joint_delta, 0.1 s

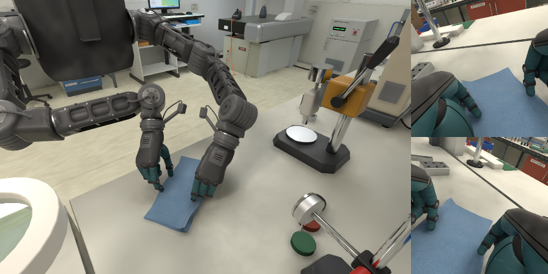R joints 61 13 -74 89 21 -106 124, 588 -22 16, 24 16 -96, 55 -83 0, 27, tips 15 18 124, 15 76 126, 6 44 74, -10 40 66. L joints 73 14 -74 45 103 -61 -31, 670 28 15, -23 -15 -96, -55 83 0, 27, tips 16 -18 124, 15 -76 125, 6 -44 74, -10 -40 66. Torso joints 295. Camera 985 -206 450, -64 52 -57, 63 78 0

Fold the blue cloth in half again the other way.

R503501504504502495497501t500500500i500500500m500500499r500500500 L503502502505499498504499t499499500i500500500m500500499r500499500
